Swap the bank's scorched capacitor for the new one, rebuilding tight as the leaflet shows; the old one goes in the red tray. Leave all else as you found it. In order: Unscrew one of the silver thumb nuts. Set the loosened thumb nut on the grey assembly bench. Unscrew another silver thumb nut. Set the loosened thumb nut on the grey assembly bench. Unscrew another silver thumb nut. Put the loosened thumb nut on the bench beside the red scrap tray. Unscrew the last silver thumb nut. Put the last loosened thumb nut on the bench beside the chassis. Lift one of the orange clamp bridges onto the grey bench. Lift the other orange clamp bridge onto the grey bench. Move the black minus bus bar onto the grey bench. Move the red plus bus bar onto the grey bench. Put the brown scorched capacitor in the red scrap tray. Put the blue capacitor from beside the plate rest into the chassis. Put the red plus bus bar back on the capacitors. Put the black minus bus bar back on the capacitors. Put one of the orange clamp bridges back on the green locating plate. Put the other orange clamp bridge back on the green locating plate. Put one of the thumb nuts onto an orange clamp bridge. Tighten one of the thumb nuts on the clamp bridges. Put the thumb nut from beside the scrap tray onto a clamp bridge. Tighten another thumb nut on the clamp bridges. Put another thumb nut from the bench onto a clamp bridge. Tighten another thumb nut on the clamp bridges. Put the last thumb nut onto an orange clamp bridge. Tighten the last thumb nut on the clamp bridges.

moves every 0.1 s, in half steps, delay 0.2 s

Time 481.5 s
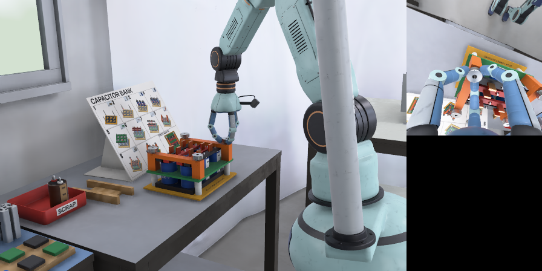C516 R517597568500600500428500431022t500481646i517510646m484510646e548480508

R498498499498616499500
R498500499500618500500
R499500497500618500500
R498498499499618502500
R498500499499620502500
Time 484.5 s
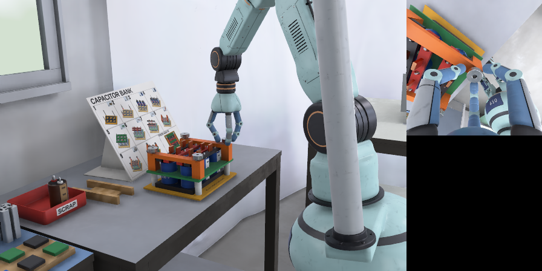C516 R517597568500600500596500471037t500473647i523513646m477513646e548480508

R500500500499384502500
R500500500499382502500
R500500500502382501500
R500500500502382501500
R500500500500384500500
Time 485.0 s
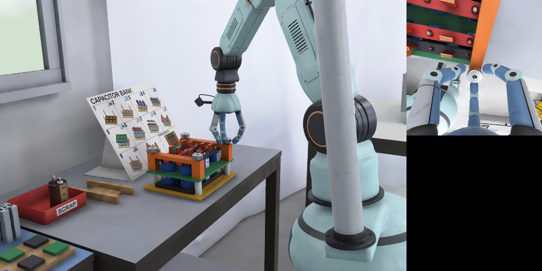C516 R517597567500600499567501574037t500473647i523513646m477513646e548480508

R500500500500382500500
R500500500500380500500
R500500500500382500500
R499500502500384500500
R499500502500382500500
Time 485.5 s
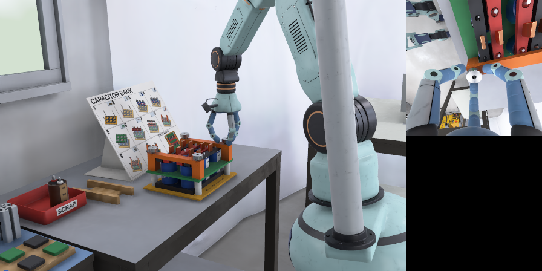C516 R517597567500600500462500592037t500473647i523513646m477513646e548480508

R500500500500380500500
R501500498500384500500
R500500500502382501500
R500500500502382501500
R500500500500382500500
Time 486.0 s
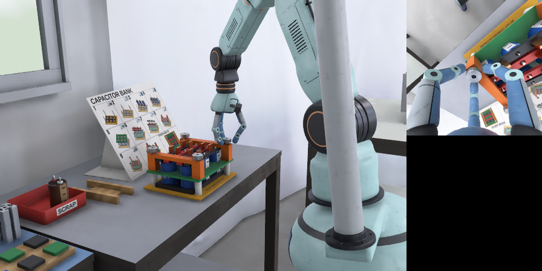C516 R517597568500600499400500506037t500473647i523513646m477513646e548480508

R500500500500384500500
R500500500500380500500
R500500500500382500500t500506500i496498500m504498500
R500500500500382500500
R500500500502390501500t500506500i496498500m504498500
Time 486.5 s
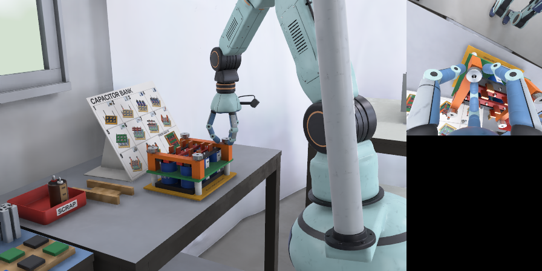C516 R517597568500600500451500413037t500473647i523513646m477513646e548480508

R500500500502432501500t500506500i496498500m504498500
Rt500501499i496498500m504498500
Rt500500499i500499500m504498500
Rt500507497i495496497m506497497
R500500500500508500500t500516494i485490492m515491492
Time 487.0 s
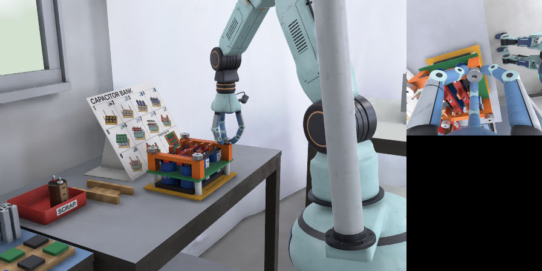C516 R517597568500600500525500403026t500479647i519512647m482511647e548480507

R500500500500550500500t500518492i481489489m518490489
R500500500498594499500
R501500498498614499500t500517492i480489489m518488489
R501500498500616500500t500519491i478488487m520487488
R499500497500616500500t500521489i475486485m522485485
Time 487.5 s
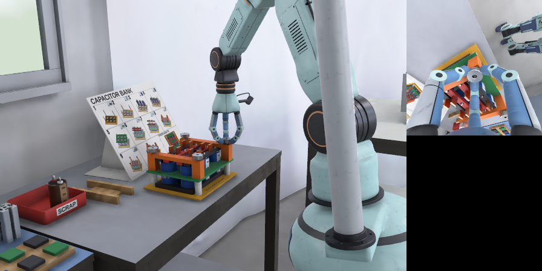C516 R517597568500600500487500401023t500481646i518510646m484510646e548480508

R499498497500618500500t500522489i474486484m523485484
R499500497500618500500i475486484
R498500499500618500500
R498498499499618502500
R498498499499616502500
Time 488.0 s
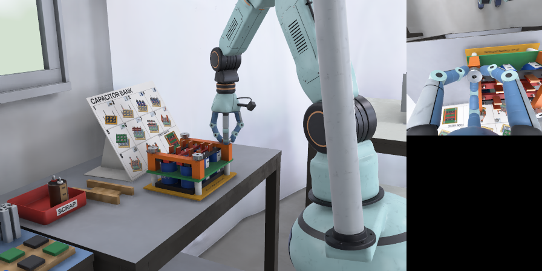C516 R517597568501600500405501468022t500481647i517510646m483509646e548480508

R498500499500618500500
R498500499500620500500
R498498499500616500500
R498498499499618502500
R498500499499618502500
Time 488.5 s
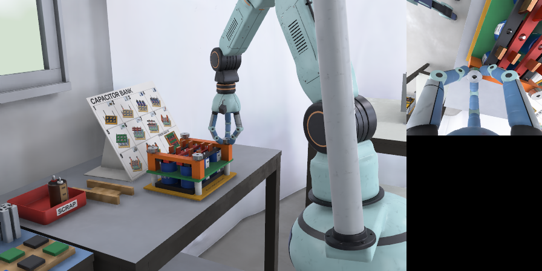C516 R517597568500600500430500572022t500481647i517510646m483509646e548480508

R498500499500618500500
R497498501500620500500
R497498501500618500500
R499500502500616500500
R500500500500616500500
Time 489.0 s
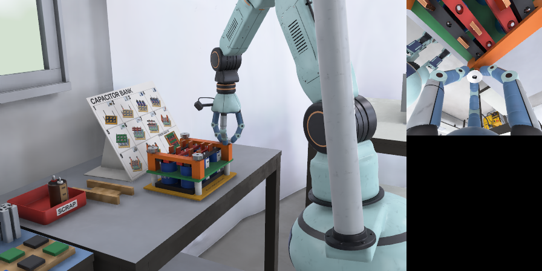C516 R517597567500600499535500594022t500482646i517511646m483510646e548480508

R500498500500616500500
R500500500500618500500
R500500500500618500500
R500498500500618500500t500516492i481488489m519488489
R500500500499618497500t500506498i493496497m507496497
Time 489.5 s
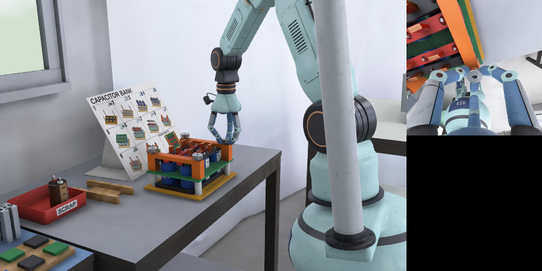C516 R517597568500600500600500509022t500482646i517511646m483510646e548480508

R500500500499610497500t500499500i501501500m499500500
R500500500500566500500t500497500i502502500m497501500
R500500500500524500500t500495500i503503500m496502500
R500500500500504500500t500493500i505503500m494503500
Ri504502500m496502500
